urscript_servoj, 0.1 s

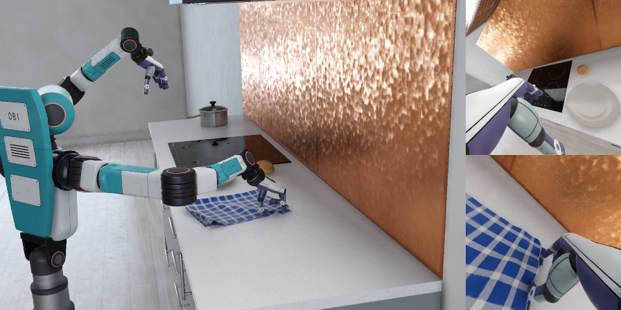R joints 79 90 -76 95 60 -60 52, 496 -600 928, 4 -2 -100, 78 -62 4, 35, tips 16 10 122, 15 85 123, 6 35 84, -8 31 74, -17 31 65. L joints 128 4 -69 61 75 -105 54, 560 -54 1314, 0 0 -100, -100 0 0, 93, tips 15 10 122, 21 -103 119, 4 -105 123, -13 -106 119, -28 -102 98. Torso joints 335. Camera -1073 -1523 1615, 80 55 -26, 56 -83 -5
servoj([1.3808, 1.5739, -1.3255, 1.6604, 1.0451, -1.0473, 0.9090]) # right
rq_move(159) # right
set_thumb([0.016, 0.010, 0.122]) # right
set_index([0.015, 0.085, 0.123]) # right
set_middle([0.006, 0.035, 0.084]) # right
set_ring([-0.008, 0.031, 0.074]) # right
set_little([-0.017, 0.031, 0.065]) # right
servoj([2.2304, 0.0705, -1.2072, 1.0597, 1.3141, -1.8365, 0.9396]) # left
rq_move(0) # left
set_thumb([0.015, 0.010, 0.122]) # left
set_index([0.021, -0.103, 0.119]) # left
set_middle([0.004, -0.105, 0.123]) # left
set_ring([-0.013, -0.106, 0.119]) # left
set_little([-0.028, -0.102, 0.098]) # left
set_torso([0.335])

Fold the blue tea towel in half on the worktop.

servoj([1.3748, 1.5798, -1.3300, 1.6574, 1.0435, -1.0331, 0.9061]) # right
rq_move(111) # right
set_thumb([0.014, -0.004, 0.121]) # right
set_index([0.015, 0.095, 0.121]) # right
set_middle([0.006, 0.036, 0.087]) # right
set_ring([-0.008, 0.032, 0.077]) # right
set_little([-0.017, 0.032, 0.067]) # right
servoj([2.2306, 0.0688, -1.2078, 1.0572, 1.3137, -1.8360, 0.9387]) # left
